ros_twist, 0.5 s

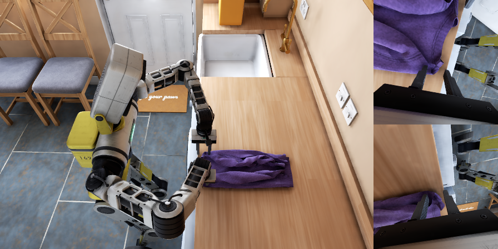R 382 -83 925, 0 21 -98, -100 1 0, 37. L 390 77 925, -1 -21 -98, -100 0 1, 41. Base. Camera 387 -644 1998, -6 64 -77, 100 4 -4

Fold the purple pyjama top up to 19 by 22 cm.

right_twist: {linear: {x: 0.008, y: -0.002, z: -0.001}, angular: {x: 0.00, y: 0.00, z: 0.00}}
right_gripper: {position: 0.014}
left_twist: {linear: {x: 0.009, y: 0.000, z: 0.000}, angular: {x: 0.01, y: -0.01, z: -0.01}}
left_gripper: {position: 0.014}
cmd_vel: {linear: {x: 0.000, y: 0.000}, angular: {z: 0.000}}
